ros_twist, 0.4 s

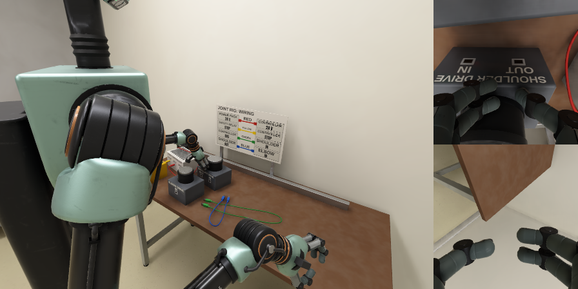R 464 -314 237, 79 -14 -60, 62 23 75, 23, tips 0 -20 129, 12 19 131, -12 20 131. L 497 485 119, 39 10 -91, -23 97 1, 18, tips 0 20 145, 12 -18 146, -12 -14 144. Base. Camera 58 -528 717, 43 82 -38, 89 -45 2

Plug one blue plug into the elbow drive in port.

right_twist: {linear: {x: 0.002, y: 0.001, z: -0.001}, angular: {x: 0.00, y: 0.00, z: 0.00}}
right_gripper: {position: 0.023}
right_thumb: {thumb_x: 0.000, thumb_y: 0.000, thumb_z: 0.000}
right_index: {index_x: 0.000, index_y: 0.000, index_z: 0.000}
right_middle: {middle_x: 0.000, middle_y: 0.000, middle_z: 0.000}
left_twist: {linear: {x: 0.003, y: 0.001, z: -0.001}, angular: {x: 0.00, y: 0.00, z: 0.00}}
left_gripper: {position: 0.027}
left_thumb: {thumb_x: 0.000, thumb_y: 0.003, thumb_z: 0.000}
left_index: {index_x: 0.000, index_y: 0.000, index_z: 0.000}
left_middle: {middle_x: 0.000, middle_y: -0.010, middle_z: 0.003}
cmd_vel: {linear: {x: 0.001, y: 0.000}, angular: {z: -0.002}}
